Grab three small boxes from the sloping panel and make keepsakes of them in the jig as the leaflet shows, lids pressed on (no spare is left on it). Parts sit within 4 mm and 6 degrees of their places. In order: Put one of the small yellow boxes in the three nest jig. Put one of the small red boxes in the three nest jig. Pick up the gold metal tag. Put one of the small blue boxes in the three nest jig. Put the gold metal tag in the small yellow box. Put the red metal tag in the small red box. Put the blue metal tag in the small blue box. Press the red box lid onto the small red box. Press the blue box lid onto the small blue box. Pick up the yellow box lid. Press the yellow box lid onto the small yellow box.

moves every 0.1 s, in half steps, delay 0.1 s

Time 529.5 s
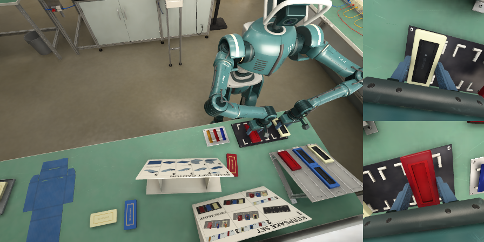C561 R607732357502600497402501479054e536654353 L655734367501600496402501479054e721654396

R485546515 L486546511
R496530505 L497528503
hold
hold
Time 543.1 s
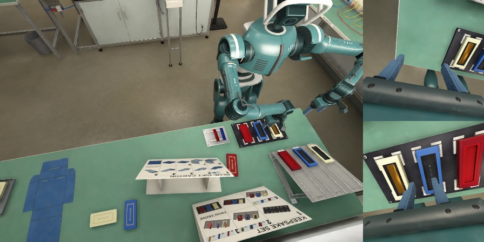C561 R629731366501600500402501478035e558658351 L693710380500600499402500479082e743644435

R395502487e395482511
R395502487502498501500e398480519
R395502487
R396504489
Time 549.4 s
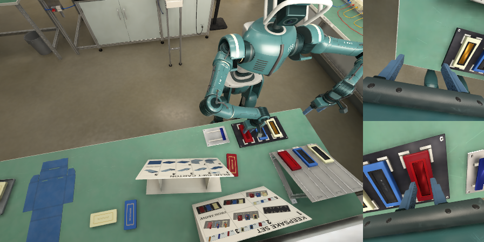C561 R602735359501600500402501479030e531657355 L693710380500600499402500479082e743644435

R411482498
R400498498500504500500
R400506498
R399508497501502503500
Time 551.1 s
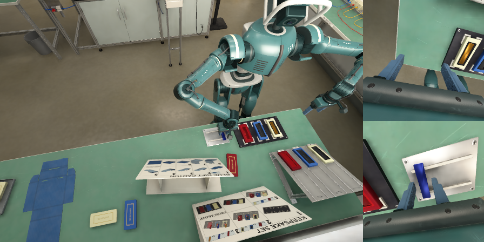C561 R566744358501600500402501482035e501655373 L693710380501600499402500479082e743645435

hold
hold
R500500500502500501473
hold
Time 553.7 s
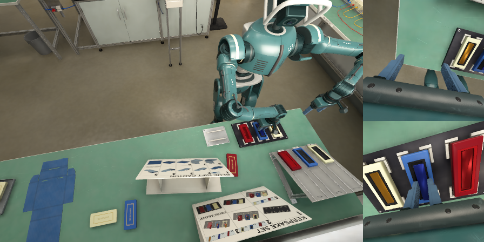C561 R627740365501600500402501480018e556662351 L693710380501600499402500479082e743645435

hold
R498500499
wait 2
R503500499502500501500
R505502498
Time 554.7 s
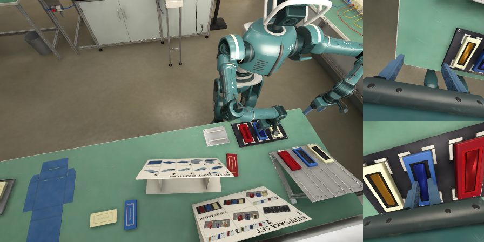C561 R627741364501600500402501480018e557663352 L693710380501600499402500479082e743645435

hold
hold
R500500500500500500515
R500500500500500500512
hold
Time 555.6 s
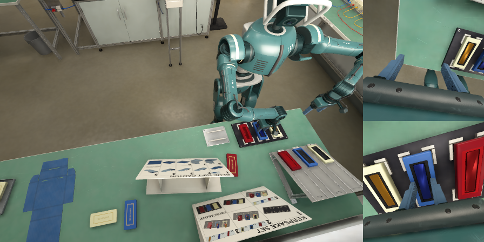C561 R627741364501600500402501480030e557663352 L693710380501600499402500479082e743645435

R470448469496504500540
R447460446491508500540
R436476431489510500540
R434490426487510499532
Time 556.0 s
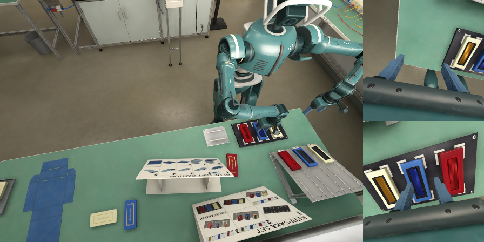C561 R621730358501600497401500483049e549656351 L693710380500600499402500479082e743645435

R432496425487510499500
R427496427489510500500
R427494427489510500500
R430492426487510499500
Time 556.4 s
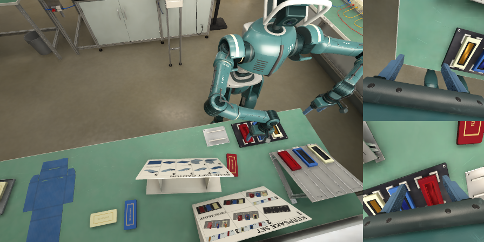C561 R606728341501599488400500490081e534653353 L693710380500600499402500479082e743645435

R432494427487510501500
R434498426487510499500
R435498424487510499500e464492517
R433500423487510499500e469490515
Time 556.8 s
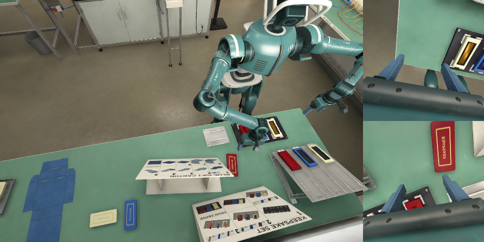C561 R591727325501598478400500498081e522651358 L693710380500600499402500479082e743645435

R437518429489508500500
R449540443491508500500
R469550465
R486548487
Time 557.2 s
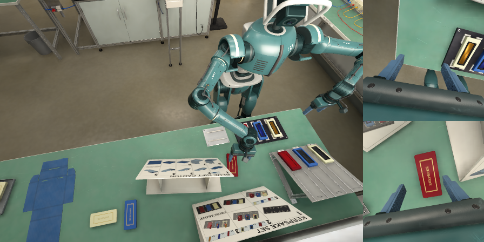C561 R577731310499596471400501505081e517652360 L693710380501600499402500479082e743645435

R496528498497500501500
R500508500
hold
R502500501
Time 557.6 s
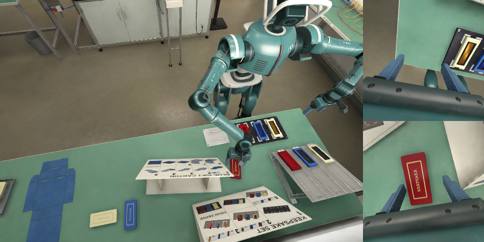C561 R575738308499595469400500506081e518655360 L693710380501600499402500479082e743645435

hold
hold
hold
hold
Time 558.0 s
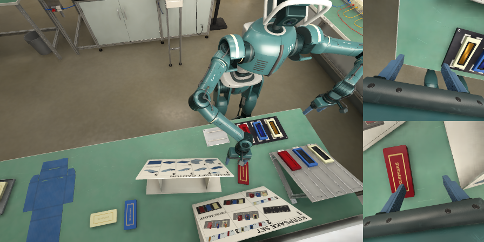C561 R576738308499595469400500506081e518655360 L693710380501600499402500479082e743645435

R516500489501502498500
R533498479501506498500
R546498470500508500500
R550498465500510500500
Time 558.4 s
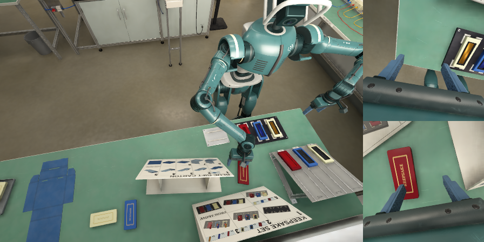C561 R579738306499595470400501508081e522656358 L693710380501600499402500479082e743645435

R544498469500508500500
R534498478498506499500
R517500490
hold
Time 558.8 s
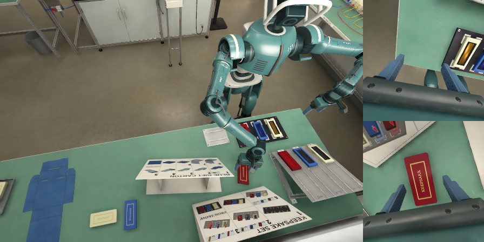C561 R589738299497595470401501514081e533657354 L693710380501600499402500479082e743645435

hold
R500520496
R502540495
R502544496
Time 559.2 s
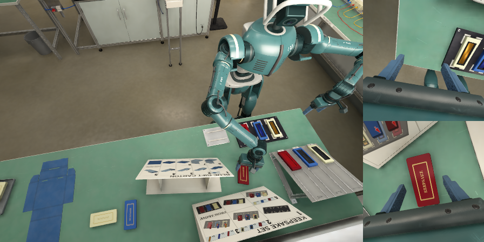C561 R589739298497595469401501514081e534658354 L693710380501600499402500479082e743645435

R499534497
R500520500
hold
hold
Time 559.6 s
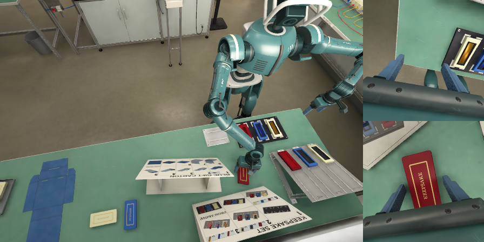C561 R589747298497595469401501514081e536662354 L693710380501600499402500479082e743645435

R500500500500500500467
hold
hold
hold
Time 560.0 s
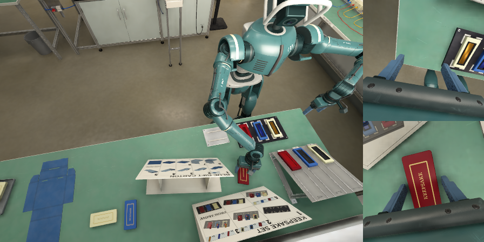C561 R589747298497595469401501514070e536662354 L693710380501600499402500479082e743645435

hold
hold
hold
hold
R500470500
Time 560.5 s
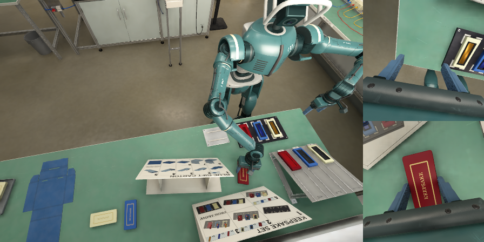C561 R590747298497595469401501514060e536662354 L693710380501600499402500479082e743645435

R500442504
R505428524500496500500
R509434550500492500500
R514454574500488500500
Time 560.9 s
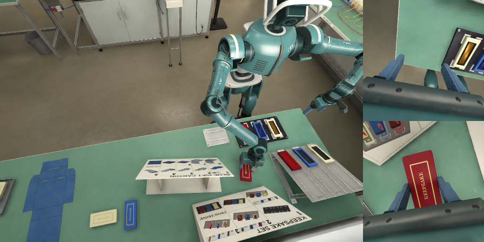C561 R590735302498595469401502512060e533657354 L693710380501600499402500479082e743645435

R517480590501484498500
R521496597499484497500
R521500597499484497500
R521502597501484498500e489498504
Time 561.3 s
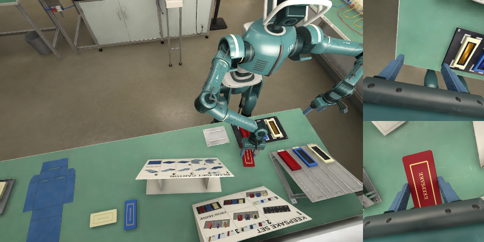C561 R594730321503595468400503500060e525653356 L693710380501600499402500479082e743645435

R523502597501484498500e497500501
R524502595499484497500
R524504595499484497500
R523506593501486498500
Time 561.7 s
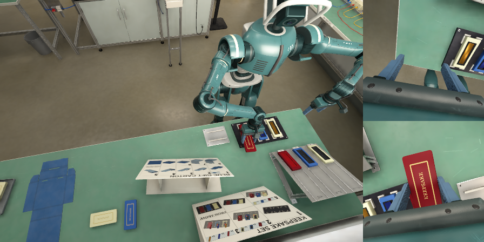C561 R599730343509594468401505488060e524654357 L693710380501600499402500479082e743645435

R519510587501486498500
R512524562501490498500
R506534531501494498500
R502526512
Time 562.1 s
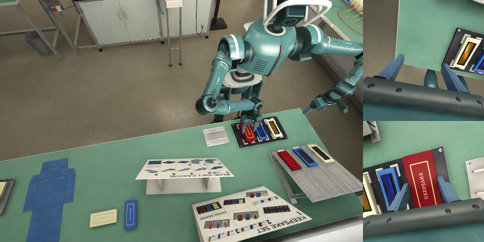C561 R603734359513594469402506479060e527659356 L693710380501600499402500479082e743645435

hold
hold
hold
R500512500498500499500
R501524498
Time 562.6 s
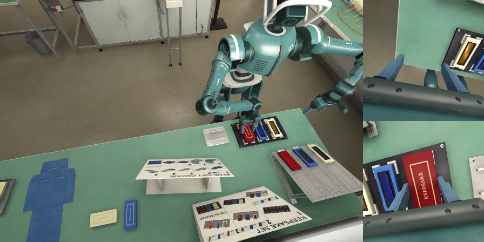C561 R603736360513594469403507478060e527661357 L693710380501600499402500479082e743645435

R502518496498502499500
R503508497
R503506499501500507500
R502510501503498514500
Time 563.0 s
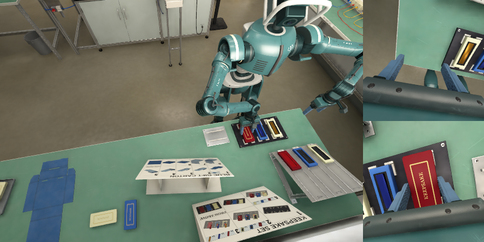C561 R603740359513594468402507479060e528663357 L693710380501600499402500479082e743645435

R500514500
R497518501501500503500
hold
hold
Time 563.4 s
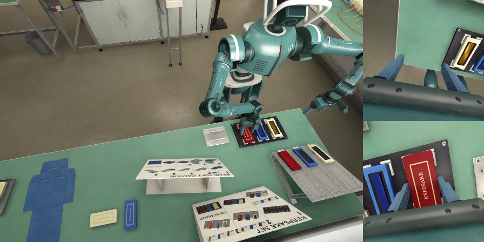C561 R603742359508595469402501478060e532664356 L693710380501600499402500479082e743645435

hold
R500500500500500500500
hold
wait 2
R498506499500500500514
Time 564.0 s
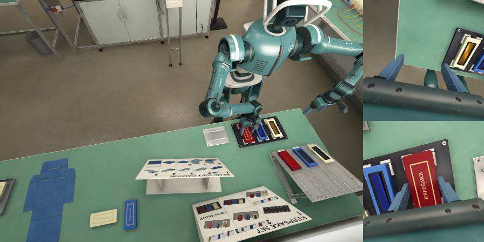C561 R603742359508595469402501478060e532664356 L693710380501600499402500479082e743645435

R496506500500500500512 L496500498
R495476498 L472500494
R492442494500500500510 L446498489
R478422481 L422498483
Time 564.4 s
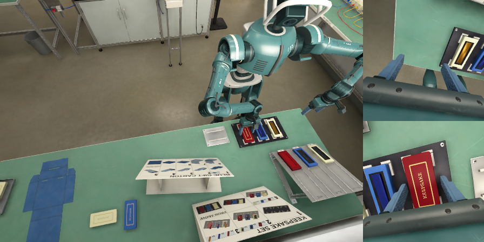C561 R603739359508595469402501478072e531663356 L689710379501600499402500478082e743645432

R462416468502500501500 L408500480
R454418460504500502500 L405498478e455494408
R452422455505500502500 L405496478e446492409
R451424452505500502500e468468519 L406498476e440496413
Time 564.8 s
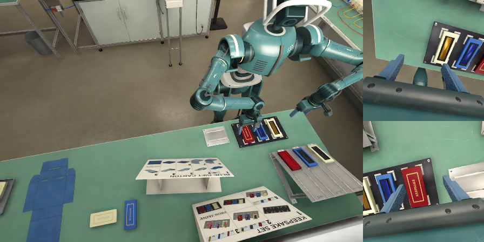C561 R594721352508595471402501478082e520651359 L669709375501600500402501478082e735644414

R450424450505500502500e445458537 L404502475e434500417
R448424453506500501500e448456539 L404502475
R450422454504500500500e458466536 L403500477
R448420453504500502500 L402500479
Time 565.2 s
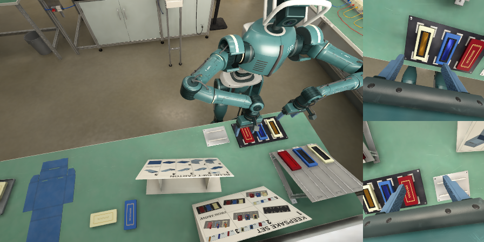C561 R583704341507597475402501478082e508641367 L647709369501600500402501478082e720644395

R447420451505500502500 L406500481
R446418453505500502500 L424500484
R448416453504500502500 L447498488499502502500
R452418455504502502500 L472498494
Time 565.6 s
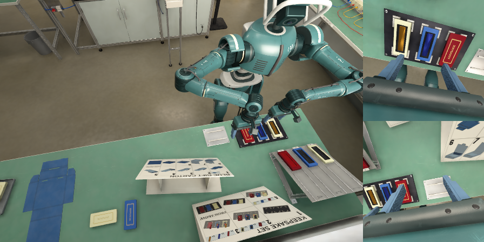C561 R571685331506598479402501478082e501636373 L629709366501600500402501479082e702645383

R454422456505502502500 L492500499
R449424456505500502500
R448424453504500502500e506474501
R446420453504500502500e512470497
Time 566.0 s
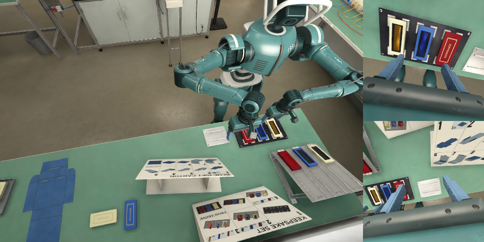C561 R560668321505598483402501478082e500632375 L627709365500600499402500479082e699645381

R447422455505500502500e518470493
R457436464
R470452474501500503500
R485474485501500503500
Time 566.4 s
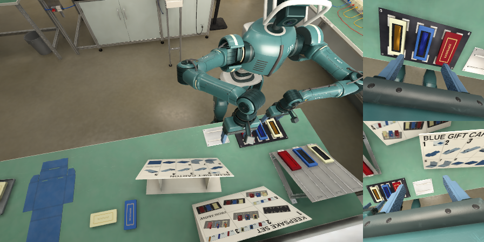C561 R550652312505599486402501478082e504626374 L627709365500600499402500479082e699646381

hold
hold
hold
hold
B500498500
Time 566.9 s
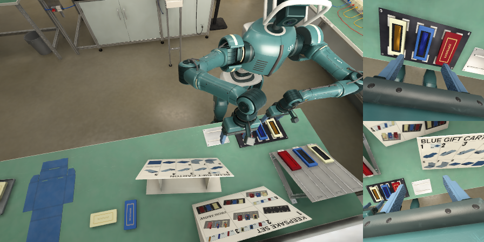C561 R549650311504599486402501478082e505624373 L627709365500600499402500479082e700645381

B500495500
B501492500
B501490500
B501488500
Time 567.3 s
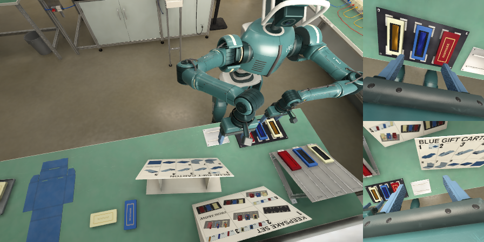C561 R546650310504599486402501478082e503624372 L624709364500600499402500479082e698645381

B501485500
B501483500
B502481500
B502479500
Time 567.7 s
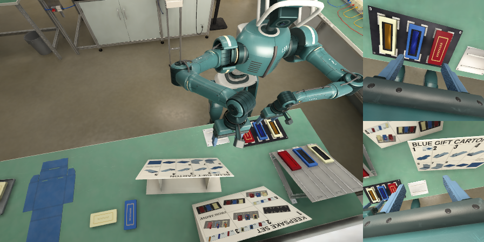C561 R540650308504599486402501478082e497624371 L618709363500600499402500479082e692645379

B502476500
B502474499
B502473499
B502471500
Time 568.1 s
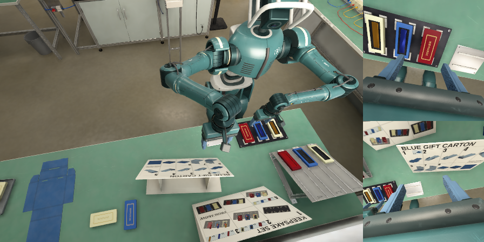C561 R529650305504599486402501478082e487624368 L607709359500600499402500479082e682645376

R500500500 B502470500
B503468500
B503466500
B503465500
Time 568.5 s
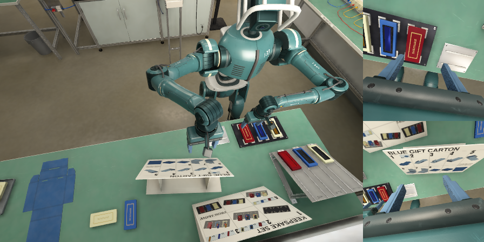C561 R516650301504599486402501478082e474624364 L594709355500600499402500479082e669645372

B502465499
B503463499
B503462500
B503462500
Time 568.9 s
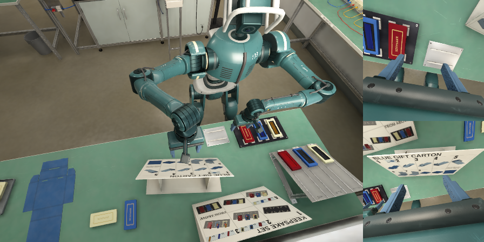C561 R500650296504599486402501479082e459624359 L578709351500600499402500480082e653645367

B503462500
B503461500
B503461500
B503461499
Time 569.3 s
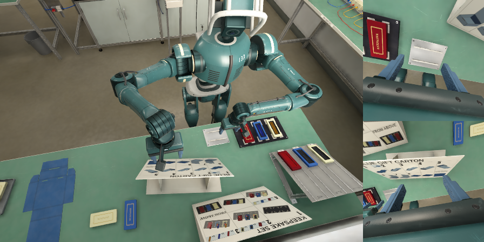C561 R483650291504599486402501479082e442624354 L562709346500600499402500480082e637645362

B503461499
B503461500
B503461500
B503463500
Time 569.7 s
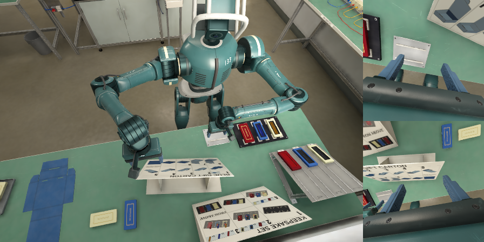C561 R466650286504599486402501479082e425624350 L545709340500600499402500480082e620645357

B503464500
B503464499
B503465499
B503466500
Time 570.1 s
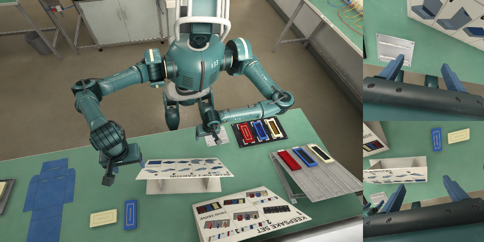C561 R451650282504599486402501479082e409624345 L529709336500600499402500480082e604645352

B502468500
B502469500
B502471500
B502473500
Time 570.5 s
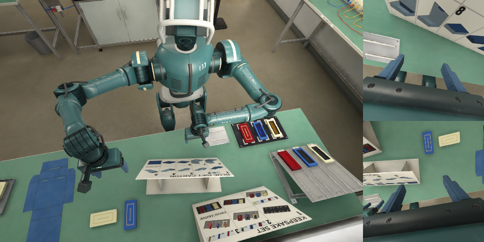C561 R437650278504599486402501479082e395624341 L515709332500600499402500480082e590645348

B502475499
B502477499
B502479500
B502480500
